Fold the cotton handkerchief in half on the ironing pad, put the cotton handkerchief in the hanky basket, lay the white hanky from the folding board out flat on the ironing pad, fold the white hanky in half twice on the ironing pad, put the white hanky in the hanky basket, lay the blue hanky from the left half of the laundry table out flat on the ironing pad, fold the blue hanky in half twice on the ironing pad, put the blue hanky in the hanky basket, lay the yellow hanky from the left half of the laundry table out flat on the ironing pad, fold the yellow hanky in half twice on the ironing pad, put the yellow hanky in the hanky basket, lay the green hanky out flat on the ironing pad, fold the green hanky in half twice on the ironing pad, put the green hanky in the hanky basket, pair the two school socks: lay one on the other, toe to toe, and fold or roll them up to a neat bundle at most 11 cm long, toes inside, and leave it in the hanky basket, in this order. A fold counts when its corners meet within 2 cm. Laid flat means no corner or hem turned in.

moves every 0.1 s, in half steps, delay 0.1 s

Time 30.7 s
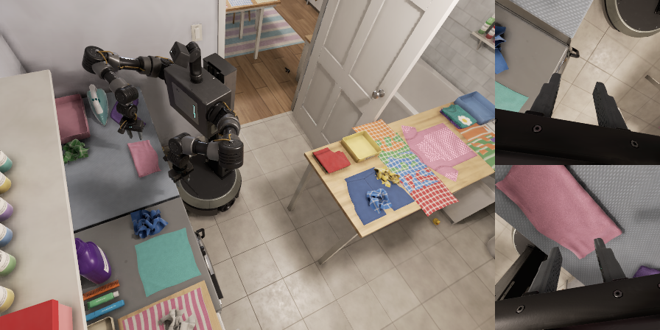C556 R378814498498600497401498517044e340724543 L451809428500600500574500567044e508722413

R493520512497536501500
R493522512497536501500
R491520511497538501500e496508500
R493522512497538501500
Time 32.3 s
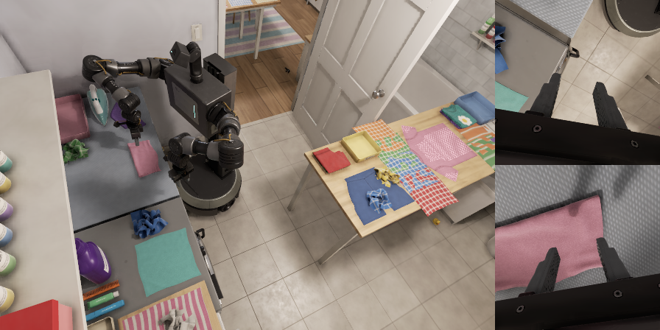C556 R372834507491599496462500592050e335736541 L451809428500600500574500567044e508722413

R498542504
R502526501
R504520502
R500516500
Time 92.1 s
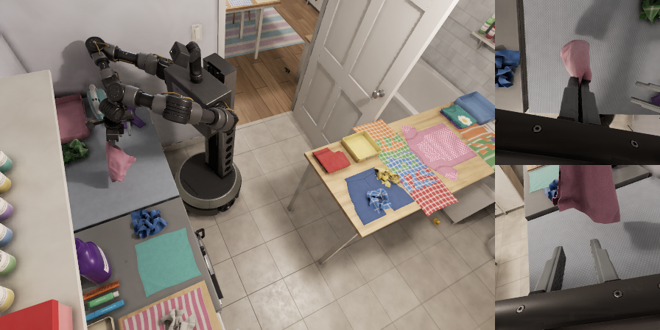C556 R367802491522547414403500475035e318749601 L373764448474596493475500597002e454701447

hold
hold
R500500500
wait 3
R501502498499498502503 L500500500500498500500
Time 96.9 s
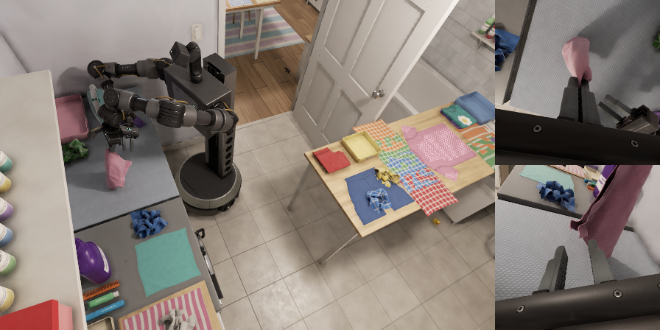C556 R371814476516529406422445470029e316776586 L370774446478597486446500584002e447707447

hold
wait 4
R500500500500500500503
hold
R500500500500500500497
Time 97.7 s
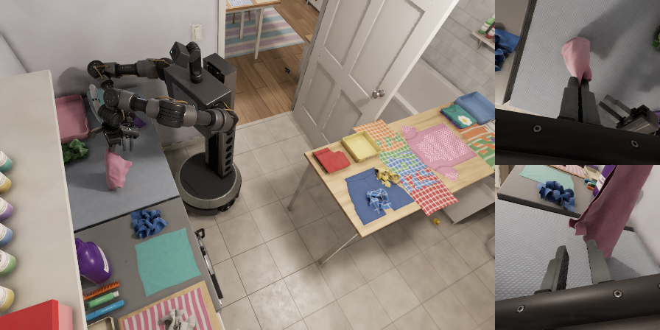C556 R371814476516529406422445470027e316776586 L370774446478597486446500584002e447707447

hold
hold
hold
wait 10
R501502492
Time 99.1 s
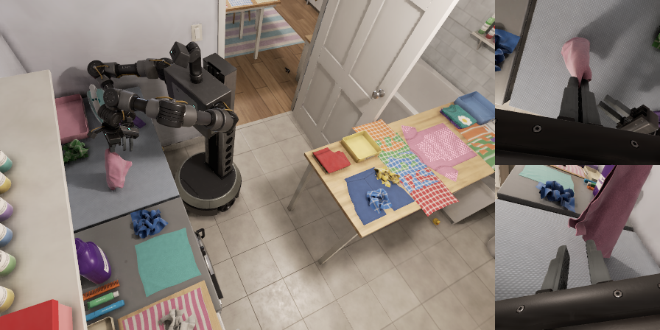C556 R371814476516529406422445470024e316776586 L370774446478597486446500584002e447707447

R503506482
R506512470
R507514462e504506458
R506514459e506506455
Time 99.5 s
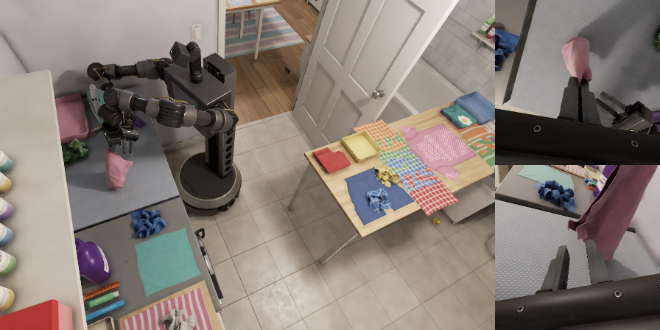C556 R372816472516529406422445470024e317777583 L370774446478596486446500584002e447707447

R507514462e507508457
R507514464e507510462
R505512467500500500495e508508466
R504510476e506508474
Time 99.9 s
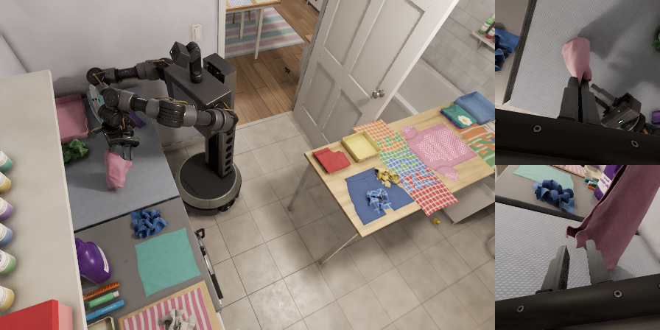C556 R373819463516529406422445470020e318779572 L370774446478596486446500584002e447706447

R504506484e504506484
Re503504493
R501500498
hold
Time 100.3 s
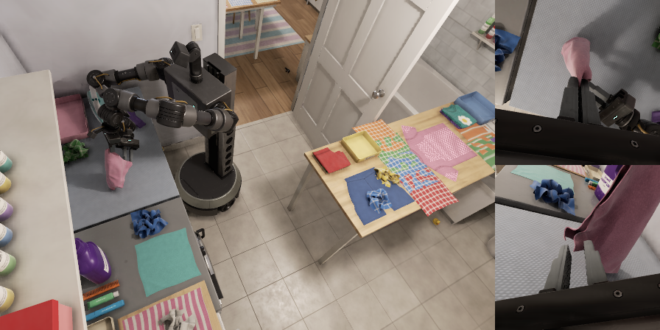C556 R373820461516529406422445470019e319780570 L370774446478597486446500584002e447706447

R500500500500500500493
hold
hold
R500500500500500500504
R500500500500500500496
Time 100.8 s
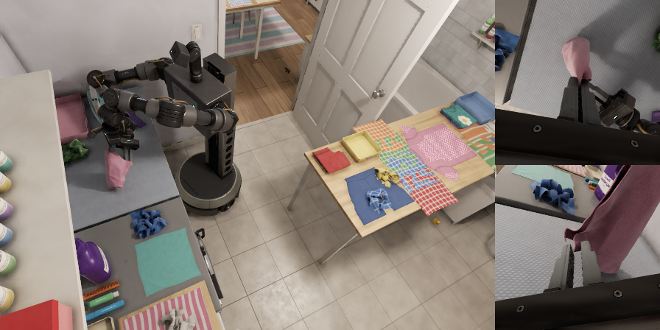C556 R373820461516529406422445470012e319780570 L370774446478597486446500584002e447706447

hold
hold
R502500501500500500497
hold
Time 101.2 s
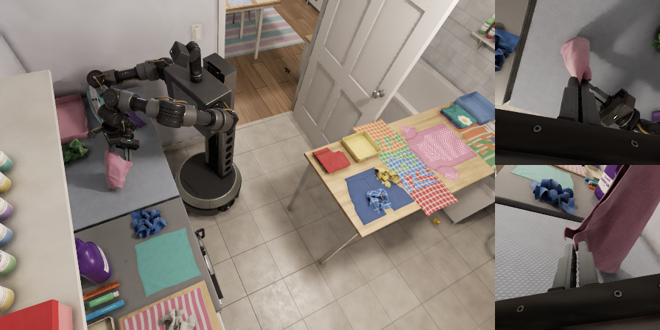C556 R373820461516529406422445470002e319780570 L370774446478597486446500584002e447706447

hold
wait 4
R498496499503496503500 L510502507500504500500
R495492496508494508500 L521504513499506497500
R492486492513490510500 L531506520500510496500
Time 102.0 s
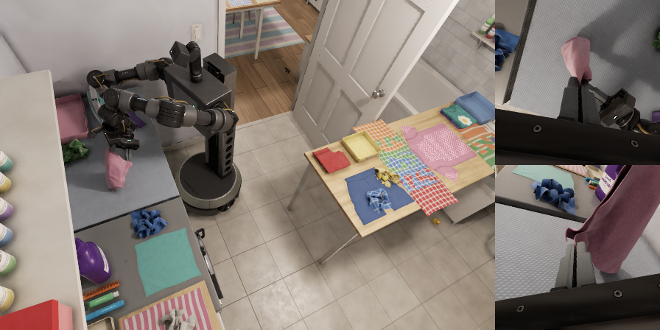C556 R373820461517530406423445468002e319779570 L370775447478597486447500585002e447706446

R490484492516488513500 L538510523500512496500e524492490
R488482493518486514500 L542512524500512496500
R489484495518486514500 L541510526500512494500
R487482495518486514500 L541510526502514494500
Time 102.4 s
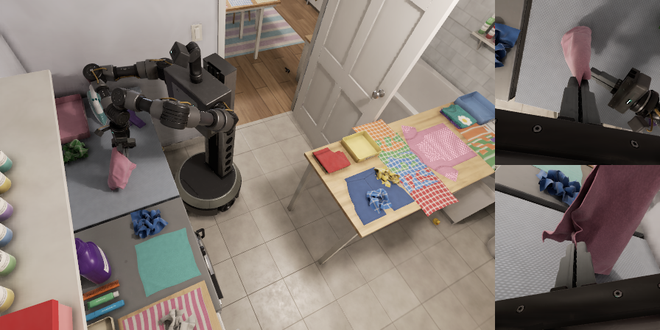C556 R371817459521541411430443457002e318766568 L378777451479597487454502589002e452705444

R487484495518486514500e510432482 L539510525502514494500
R486484492518486514500e513434479 L541512526500514494500
R488484493518486514500e515438480 L541512526500512494500
R487484495518486514500e517444481 L541512526500512494500
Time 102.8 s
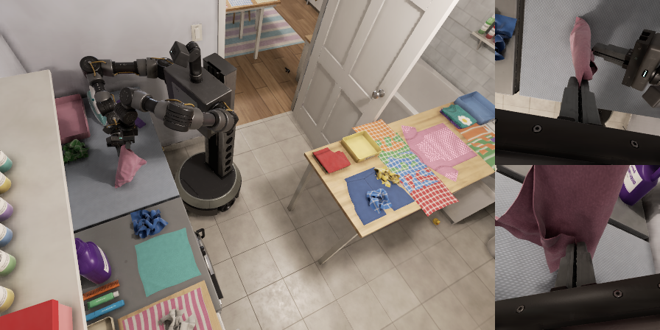C556 R368813458526555421442443442002e321750563 L387779457482598490464503593002e457704440

R487482495518486514500e520444478 L540510523500514494500
R487482495518486514500 L542510524500514494500
R490480493518484514500 L541508526500512494500
R492478494520484515500 L539506525502512494500
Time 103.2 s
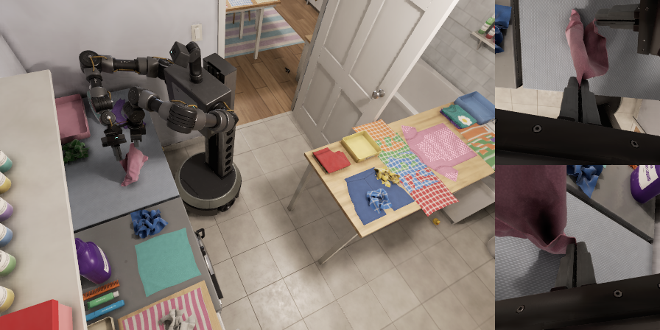C556 R366810457527566430453445431002e324741560 L394781462485598491472504596002e459704439

R493476495520484515500 L538504523502512494500
R498474495519484517500 L535504521502510494500
R502472494519484517500 L531500520502508494500e513490501
R504468495519484517500 L530498517502508494500
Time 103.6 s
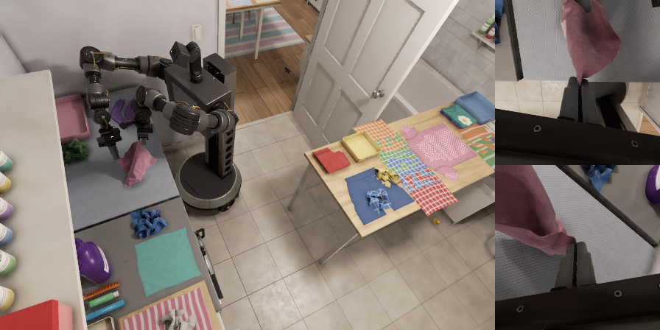C556 R364805456527577443467451419002e330731554 L402782466488599493479504598002e462703437

R505468498520484515500 L528494516502506494500
R507468499520484515500 L526494515502506496500
R508466497519484517500 L524494515502506496500
R510466498519484517500 L524494515502506494500
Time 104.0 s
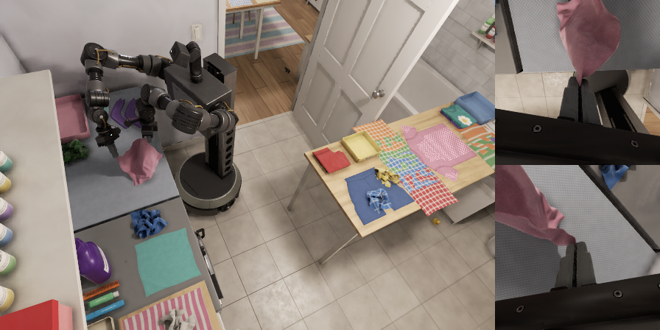C556 R365799455524587457482461410002e339721546 L408781470491599495484504599002e465702437

R510466498520484515500 L524494515502506494500
R508466497520484515500 L524494515502506494500
R506466496519484517500 L524492515502504496500
R505466498519484517500 L525492513502504496500
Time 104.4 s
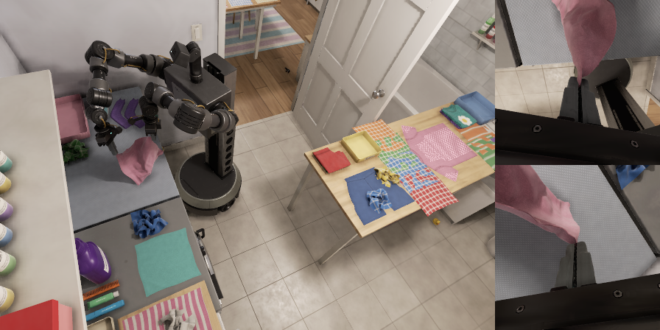C556 R367791454518594472496472404002e351712538 L413780472494600497488503599002e466701437

R508466497520486515500 L525494513502506496500
R508466497520486515500 L524494515502506494500
R505466498519484517500 L524494515502506494500
R505468498515484515500 L521494513502504494500
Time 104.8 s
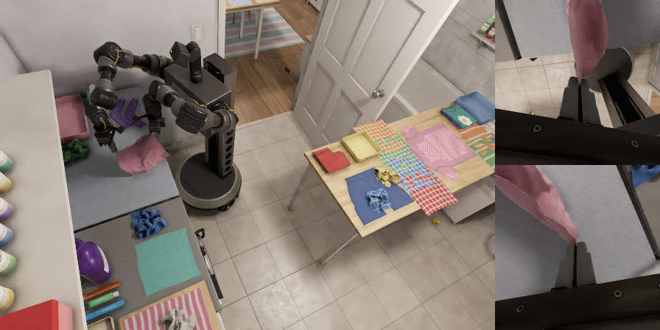C556 R368784454510599487509486401002e367706530 L418779475497600498492502600002e469700437

R505470498514488513500 L519494512502504496500
R503478499511492509500 L513496510503504499500
R503486499508494506500 L510498507503502499500
R501494498505496504500
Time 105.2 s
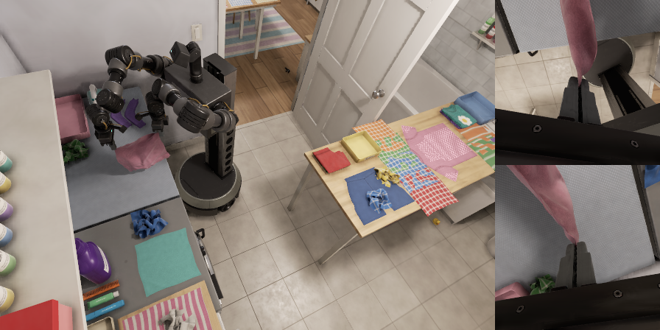C556 R369778453502600498519497402002e381704524 L422778478499600499495501600002e470699437

R500498500
hold
hold
hold
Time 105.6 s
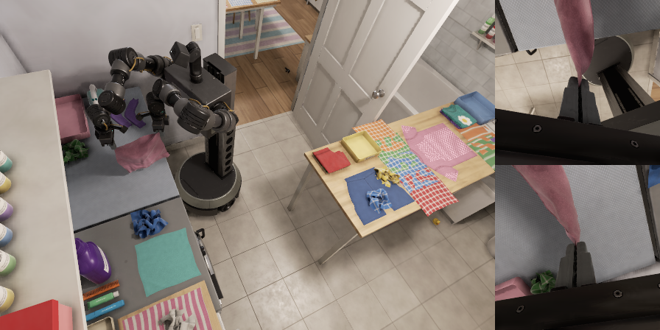C556 R369778453500600500520500402002e384704522 L423778478500600500495500600002e471699436

hold
hold
hold
hold
